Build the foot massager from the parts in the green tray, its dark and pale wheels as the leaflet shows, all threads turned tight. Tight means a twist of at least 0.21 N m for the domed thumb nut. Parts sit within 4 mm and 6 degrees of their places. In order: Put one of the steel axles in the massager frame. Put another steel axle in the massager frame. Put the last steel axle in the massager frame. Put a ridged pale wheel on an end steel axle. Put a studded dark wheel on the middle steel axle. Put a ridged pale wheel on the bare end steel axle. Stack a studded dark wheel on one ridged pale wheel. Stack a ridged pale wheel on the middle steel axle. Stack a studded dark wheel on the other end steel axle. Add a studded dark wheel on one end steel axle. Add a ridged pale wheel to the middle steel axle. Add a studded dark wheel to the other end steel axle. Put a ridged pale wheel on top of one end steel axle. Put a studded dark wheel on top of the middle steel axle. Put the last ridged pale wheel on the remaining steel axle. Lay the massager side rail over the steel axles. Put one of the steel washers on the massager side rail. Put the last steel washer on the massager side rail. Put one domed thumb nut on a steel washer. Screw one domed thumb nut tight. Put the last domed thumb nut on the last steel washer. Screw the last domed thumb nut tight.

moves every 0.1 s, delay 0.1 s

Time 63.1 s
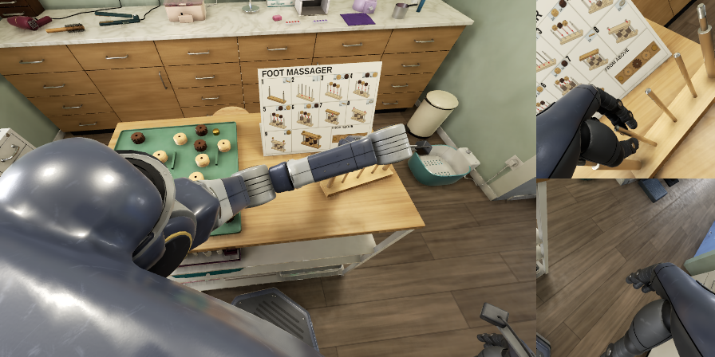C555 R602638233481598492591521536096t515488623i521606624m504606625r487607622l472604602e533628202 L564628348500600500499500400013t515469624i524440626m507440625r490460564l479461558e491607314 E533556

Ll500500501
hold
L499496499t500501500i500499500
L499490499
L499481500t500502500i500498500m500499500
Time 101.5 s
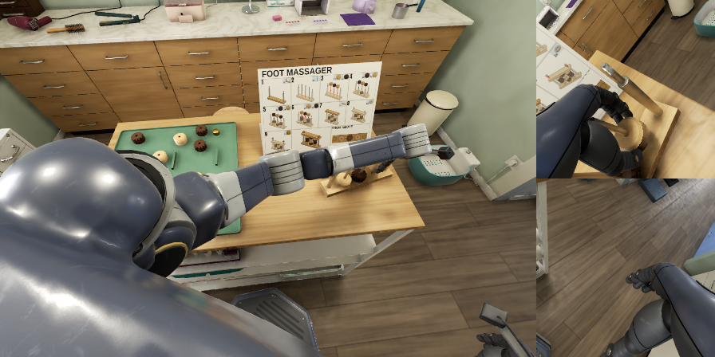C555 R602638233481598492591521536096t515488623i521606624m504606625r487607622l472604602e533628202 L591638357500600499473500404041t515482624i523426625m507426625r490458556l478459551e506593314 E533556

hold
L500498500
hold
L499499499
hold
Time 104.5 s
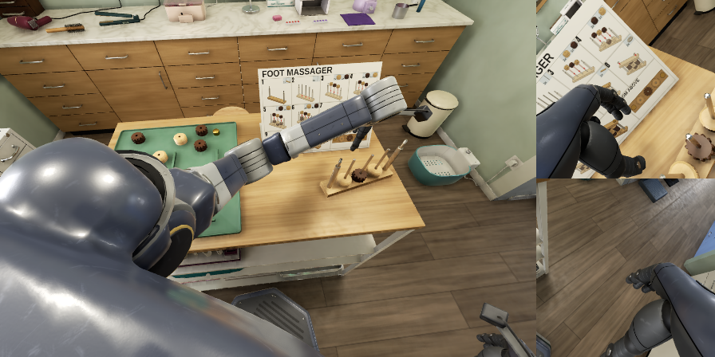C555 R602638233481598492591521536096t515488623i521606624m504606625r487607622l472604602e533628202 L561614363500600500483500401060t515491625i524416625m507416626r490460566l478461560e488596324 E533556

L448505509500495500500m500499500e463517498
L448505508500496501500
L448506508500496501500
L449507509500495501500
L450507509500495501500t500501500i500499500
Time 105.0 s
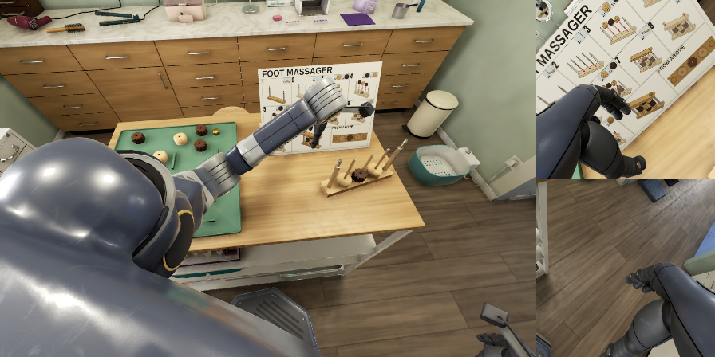C555 R602638233481598492591521536096t515488623i521606624m504606625r487607622l472604602e533628202 L532617368500600500492500400060t515491625i524415625m507415625r490460566l478461560e468607321 E533556

L450506509500496500500e469512486
L449506509500496500500e470511485
L449507509500495500500e474511483
L450507509500495500500t500501500m500499500
L450507509500496501500
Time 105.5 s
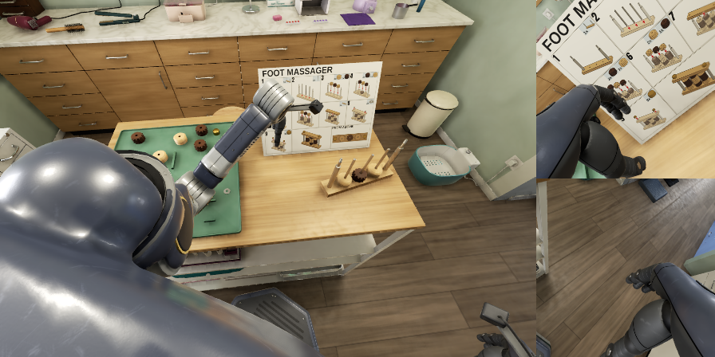C555 R602638233481598492591521536096t515488623i521606624m504606625r487607622l472604602e533628202 L504621373501600500501500400061t515492625i524415625m507415625r490460566l478461560e451614312 E533556

L450508509500496501500i500499500
L450508510500495500500
L450508511500495500500t500501500e485504484
L451509511500495501500e485503485
L451510511500495501500e488503487
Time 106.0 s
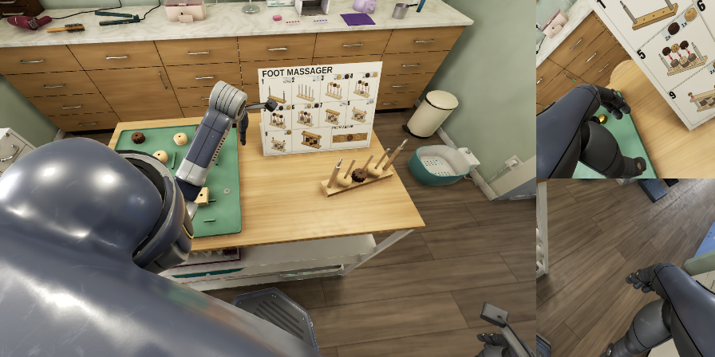C555 R603638233481598492591521536096t515488623i521606624m504606625r487607622l472604602e534629202 L476626380500600500509500400063t515492625i524414625m507414625r490460566l478461560e442619301 E533556

L451510511500496500500e490502488
L451510511500496500500i500499500m500499500e490501489
L452512511501495500500e491500491
L453514511501495501500
L457516509500496501500
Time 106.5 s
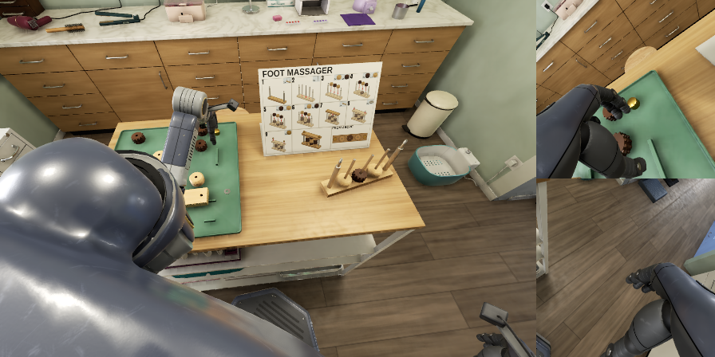C555 R603638233481598492591521536096t515488623i521606624m504606625r487607622l472604602e533628202 L449633386500600500518500402064t515493625i524413625m507413625r490460566l478461560e436620295 E533556

L463517508500496500500t500501500
L474514506501497500500
L485508503
L494503500
hold
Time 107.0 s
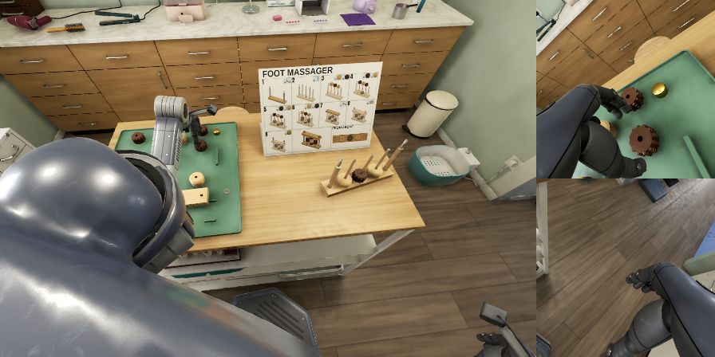C555 R603638233481598492591521536096t515488623i521606624m504606625r487607622l472604602e534628202 L433640390500600500523500403065t515493625i524413625m507413625r490460566l478461560e434620293 E533556

L500499498
hold
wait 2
L502499498
hold
hold
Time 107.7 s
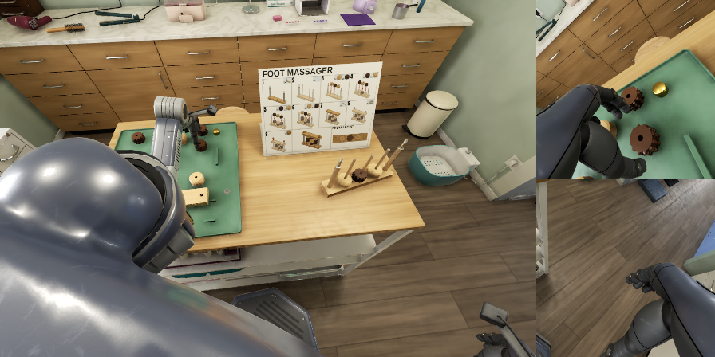C555 R603638233481598492591521536096t515488623i521606624m504606625r487607622l472604602e534628202 L433640390500600500523500403065t515494625i524413625m507413625r490460566l478461560e434620292 E533556

hold
L500503499t500499500
L500508499t500498500i500502500m500502500
L501515499t500496500l501500499
L501519499t500498500i500502500l501500500
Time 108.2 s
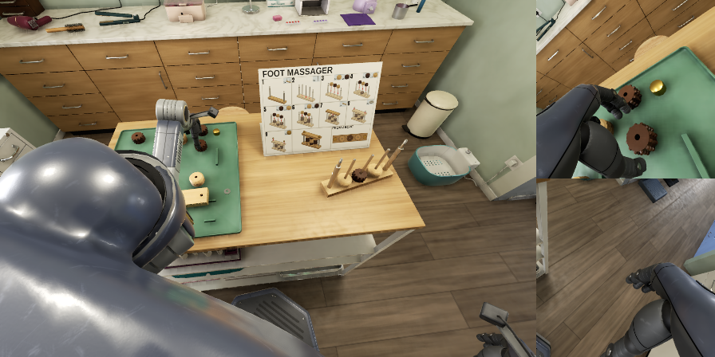C555 R603638233481598492591521536096t515488623i521606624m504606625r487607622l472604602e534628202 L434642390500600500523500403064t515493625i524413625m507413625r490460566l478461560e435620292 E533556

L500516498t500497500i500502500m499502500
L500510498t500501500i499500500m499500500
Lt500500499i500501500
L500501499t500501500
hold
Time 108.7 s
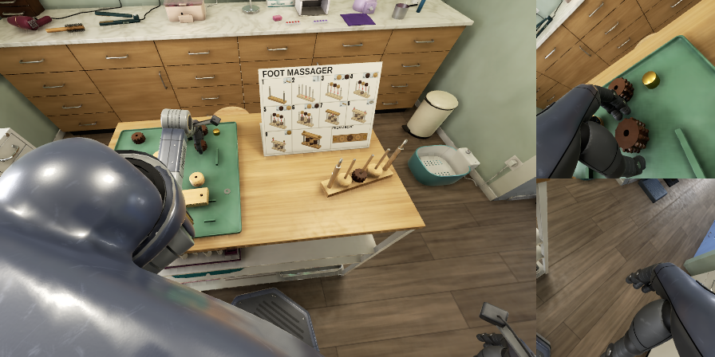C555 R603638233481598492591521536096t515488623i521606624m504606625r487607622l472604602e534628202 L434650390500600500523500403060t515491624i523416625m506415625r490460566l479461560e437622290 E533556

Lt500492500i500508500m500509500
Lt500488500i500512500m500512500
Lt500488500i500512500m501512500
Lt500499500i500501500m500501500
Lt501495499i500501499m500501499r500500499l500499499
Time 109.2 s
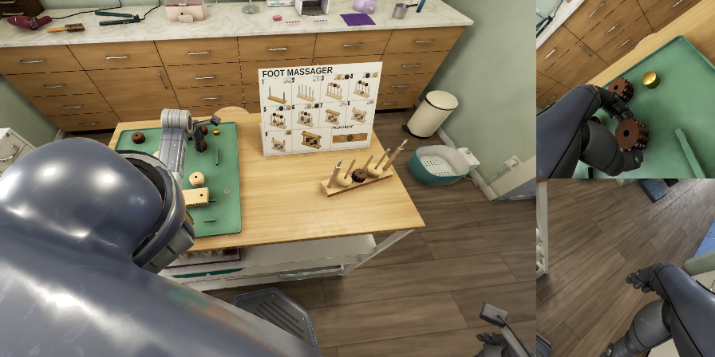C555 R603638233481598492591521536096t515488623i521606624m504606625r487607622l472604602e534628202 L434650390500600500523500403042t515483625i524426626m506425626r490460566l479461560e437622290 E533556

Lt501490498i499503499m500503498r500500497l500500497
Lt501489498i499505499m500505498l501500497
Lt500489498i499507499m500507498r500500497l501500497
Lm500507499r500500497l501499497
hold
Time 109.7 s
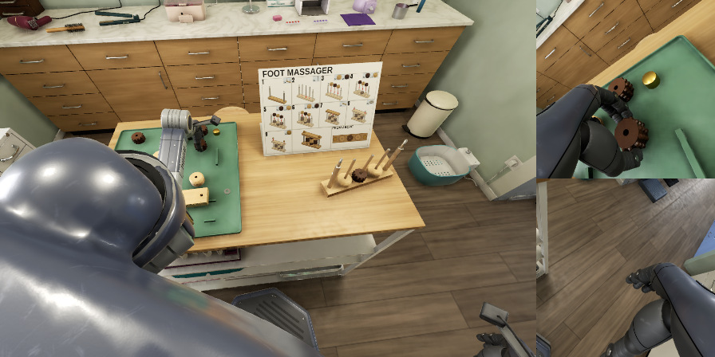C555 R603638233481598492591521536096t515488623i521606624m504606625r487607622l472604602e534628202 L434650390500600500523500403041t515481624i524425625m506425625r490460563l479461557e437622290 E533556

Lm500506499r500500497l500500498
L500495499r500499497l500500498
L500489499e494497503
L507480497
L517472493500502500500r500499498l500499498
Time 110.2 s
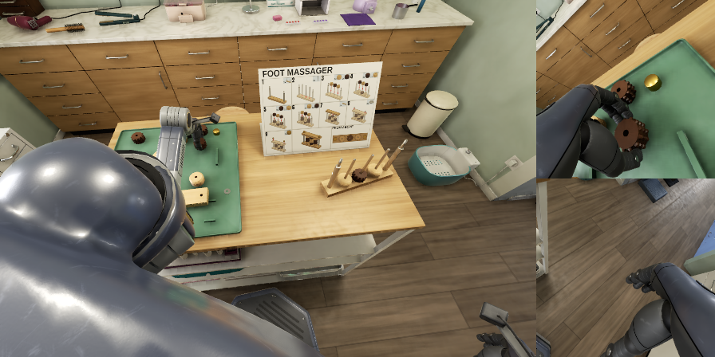C555 R603638233481598492591521536096t515488623i521606624m504606625r487607622l472604602e534628202 L434647390500600500523500403041t515482624i524426625m506425625r490459558l479460553e436621290 E533556

L529469490500505500500
L540473487500506500500
L546478485499507500500r500499499l500499499
L548480485499507500500e504499508
L548482485500507500500e504498509
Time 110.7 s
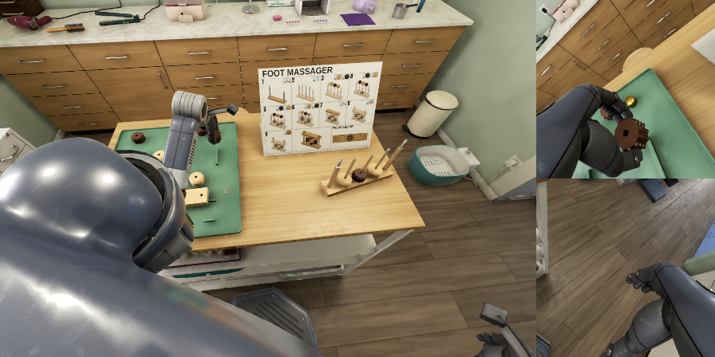C555 R603638233481598492591521536096t515488623i521606624m504606625r487607622l472604602e534628202 L451634385500600500514500401041t515482624i524426625m506425625r490458557l478459551e437621293 E533556

L548483484500507500500e506497511
L549484484500507500500e508496514
L549484485500507499500e509495517
L549484485500507499500e510493519
L549485484499507500500
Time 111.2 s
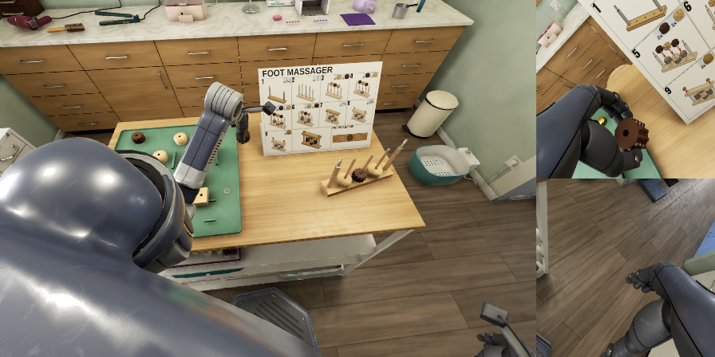C555 R603638233481598492591521536096t515488623i521606624m504606625r487607622l472604602e534628202 L481623376500600500500500400041t515482624i524426625m506425625r490458556l478458551e441619300 E533556

L549485484499507500500
L549485484500507499500
L549485484500506499500
L549485484500506500500e521485524
L549485485500507500500e523483524
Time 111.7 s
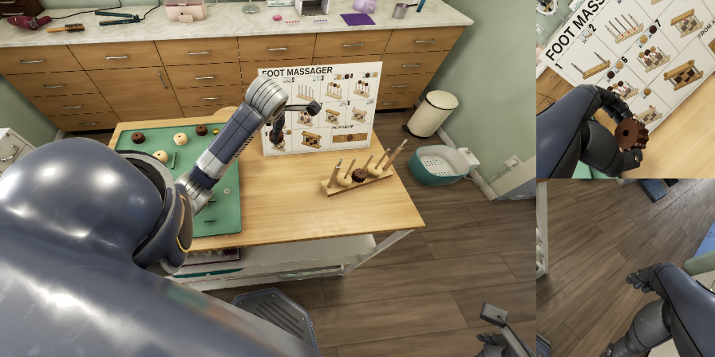C555 R602638233481598492591521536096t515488623i521606624m504606625r487607622l472604602e533628202 L509615367500600500487500401041t515482624i524426625m506425625r490458556l478458551e450614312 E533556

L548486485500507500500e528484521
L548486484500507500500e531485518
L549486484500507499500e533483515
L549487484500507499500e534483512
L549488484500507500500e535482510
